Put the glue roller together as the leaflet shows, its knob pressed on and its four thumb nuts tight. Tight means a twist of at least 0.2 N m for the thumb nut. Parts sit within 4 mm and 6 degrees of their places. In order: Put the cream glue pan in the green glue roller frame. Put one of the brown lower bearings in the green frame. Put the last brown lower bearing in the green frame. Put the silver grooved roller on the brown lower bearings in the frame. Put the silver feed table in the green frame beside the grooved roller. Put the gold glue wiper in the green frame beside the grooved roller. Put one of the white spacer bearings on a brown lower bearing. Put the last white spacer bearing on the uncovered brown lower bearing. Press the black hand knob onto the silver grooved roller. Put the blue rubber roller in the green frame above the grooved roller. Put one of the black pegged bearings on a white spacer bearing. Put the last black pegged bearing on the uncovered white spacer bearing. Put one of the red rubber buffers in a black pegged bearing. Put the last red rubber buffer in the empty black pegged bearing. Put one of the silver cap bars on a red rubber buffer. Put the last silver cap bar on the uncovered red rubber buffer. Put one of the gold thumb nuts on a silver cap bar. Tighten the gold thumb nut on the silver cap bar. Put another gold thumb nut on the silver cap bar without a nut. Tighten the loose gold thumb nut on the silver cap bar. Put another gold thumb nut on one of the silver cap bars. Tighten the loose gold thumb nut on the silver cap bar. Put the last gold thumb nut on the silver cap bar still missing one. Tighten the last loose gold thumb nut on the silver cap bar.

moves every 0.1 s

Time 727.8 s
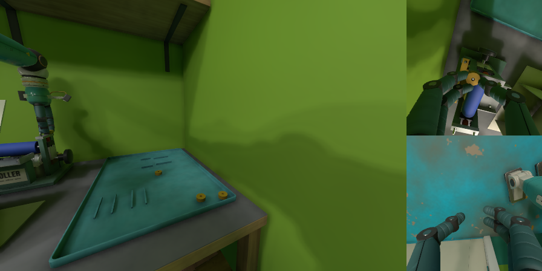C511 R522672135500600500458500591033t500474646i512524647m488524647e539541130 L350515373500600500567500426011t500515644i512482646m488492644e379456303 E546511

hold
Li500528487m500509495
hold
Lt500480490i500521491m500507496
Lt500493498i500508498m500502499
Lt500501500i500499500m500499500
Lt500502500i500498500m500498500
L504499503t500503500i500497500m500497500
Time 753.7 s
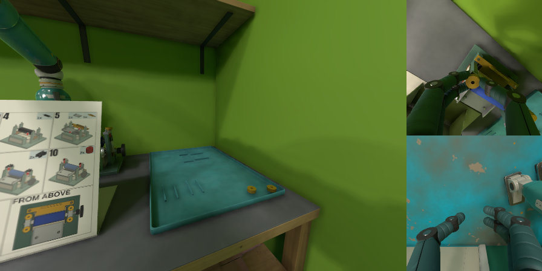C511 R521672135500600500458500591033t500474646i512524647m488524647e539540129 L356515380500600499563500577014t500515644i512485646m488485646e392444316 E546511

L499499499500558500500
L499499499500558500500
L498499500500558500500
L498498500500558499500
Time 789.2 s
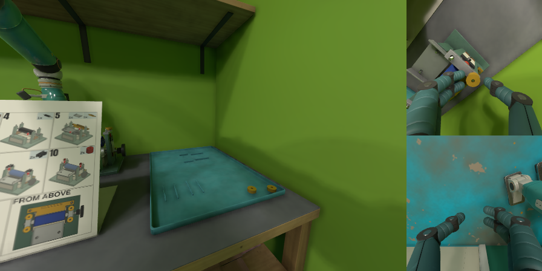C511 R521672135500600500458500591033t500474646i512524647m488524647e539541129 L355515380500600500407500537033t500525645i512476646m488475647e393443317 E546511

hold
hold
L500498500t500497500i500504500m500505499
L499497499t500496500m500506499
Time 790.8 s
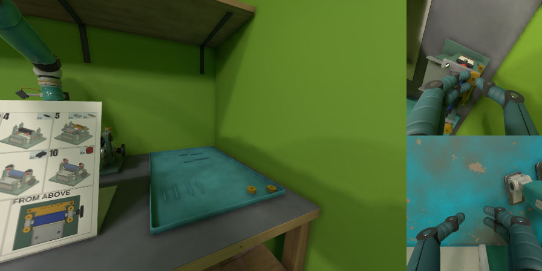C511 R521672135500600500458500591033t500474646i512524647m488524647e538541129 L356513380500600500429500570006t500510642i512486646m488488645e393443317 E546511

Lt500487493i500516493m500514494
Lt500485492i500516493m500514493
L499503500499502500500i500517493m500515493
L499503500499511500500t500484491i500518492
L499503500500520500500t500483491m500516492
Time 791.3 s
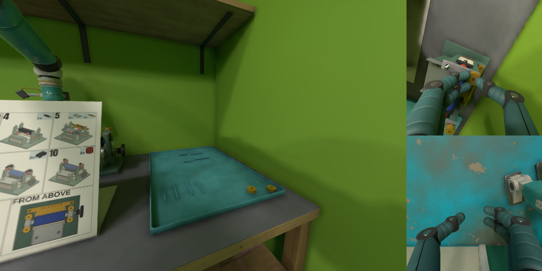C511 R521672135500600500458500591033t500474646i512524647m488524647e538541129 L356513380500600500434500575006t500510642i512486646m488488645e393443317 E546511

L499503500500526500500
L499503500500527500500t500482490i500519491m500518492
L499503500499518500500
L499503500499507500500
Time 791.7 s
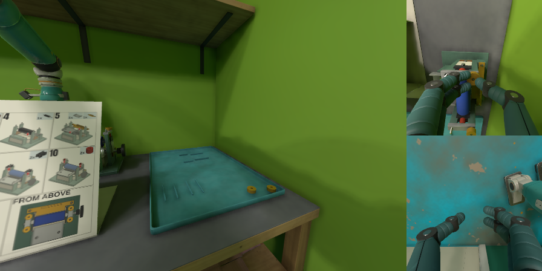C511 R521672135500600500458500591033t500474646i512524647m488524647e538541130 L356513380500600500461500592006t500510642i512486646m488488645e393443317 E546511

hold
hold
L499503500500511500500
L499503501500522500500
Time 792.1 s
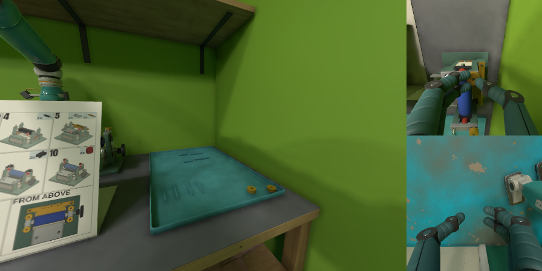C511 R521672135500600500458500591033t500474646i512524647m488524647e539541129 L356513380500600500469500595006t500510642i512486646m488488645e393443317 E546511

L499503501500528500500
L499503501500528500500
L498503500499518500500
hold
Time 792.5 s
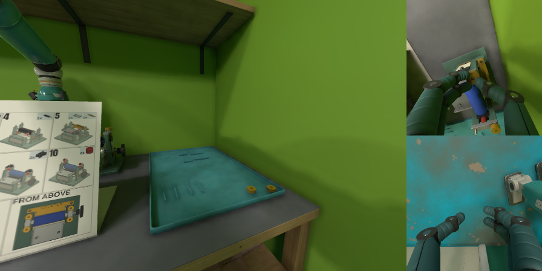C511 R521672135500600500458500591033t500474646i512524647m488524647e538541130 L356513380501600500502500600006t500510642i512484646m488489646e393443317 E546511

Lt500481490i500522491m500517491
L497504500500502501500
hold
hold
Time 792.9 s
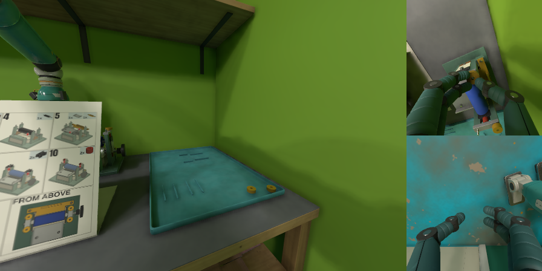C511 R521672135500600500458500591033t500474646i512524647m488524647e538541130 L356513380500600500504500600006t500510642i512484646m488489646e393443316 E546511

L497504500499511500500
L497504500499522500500
L497504500499528501500
L496504500500529501500
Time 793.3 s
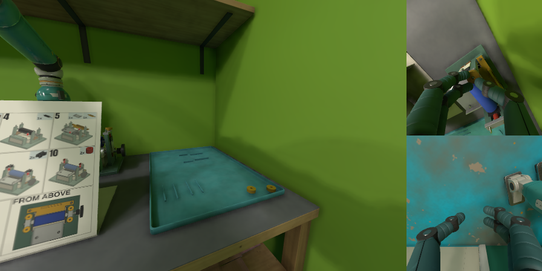C511 R521672135500600500458500591033t500474646i512524647m488524647e538541130 L357513380500600499529500596004t500509642i512484646m488492645e392443317 E546511

L496504501500519500500t500483491i500520492m500512493
hold
Lt500481489i500521491m500511493
hold
Lt500482489m500510493
Lt500489494i500514495m500504497
Lt500504500i500501499m500491501
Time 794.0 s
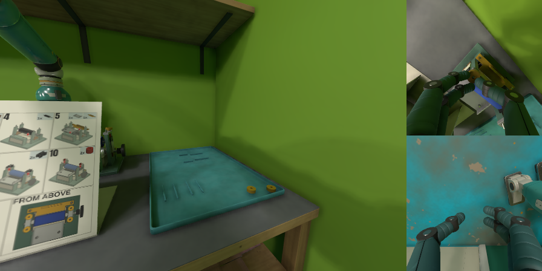C511 R521672135500600500458500591033t500474646i512524647m488524647e538541130 L357513380501600499544501590003t500510642i512485645m488494644e392443317 E546511

Lt500515503i500492501m500482503
Lt500517504i500490502m500480503
Lt500516504i500490502m500478504
Lt500506502i500491503m500478504
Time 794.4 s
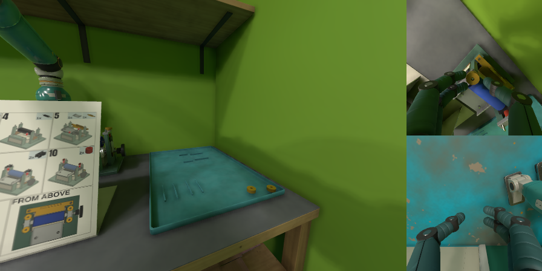C511 R521672134500600500458500591033t500474646i512524647m488524647e538540129 L356514380500600499545501589033t500527646i512476646m488477646e393443316 E546511

Lt500501501i500495502m500489502
Lt500499500i500500501m500501500
Li500502499
L500500500500498500500
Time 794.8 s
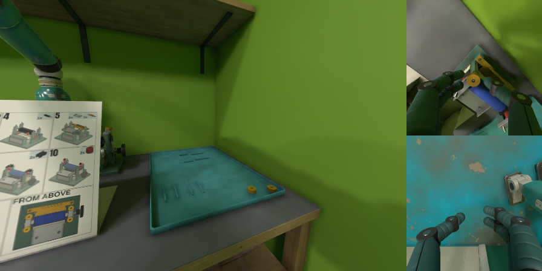C511 R521672135500600500458500591033t500474646i512524647m488524647e539540129 L356514380500600499545500589036t500526646i512474647m488473647e393443317 E546511

L499501500500487500500m500502500
L500502500500474500500
L500503500500467501500m500501500
L500503499500466501500
